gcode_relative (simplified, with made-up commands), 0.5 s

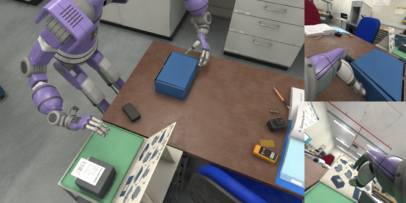R 321 -396 859, 87 6 -48, 48 4 87, 36, tips 15 22 125, 21 72 125, 4 73 125, -12 73 122. L 495 210 808, -33 -63 -70, -89 47 0, 94, tips 15 8 124, 21 -101 126, 4 -101 126, -13 -102 122. Base. Camera 768 -765 1771, -29 52 -80, 90 44 -4

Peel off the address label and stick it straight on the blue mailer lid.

T1 G91 G1 X-50.6 Y-90.8 Z-15.2 A0.3 B-5.5 C-2.8 S35.9
T2 G91 G1 X0.0 Y0.0 Z0.0 A0.0 B0.0 C0.0 S93.6
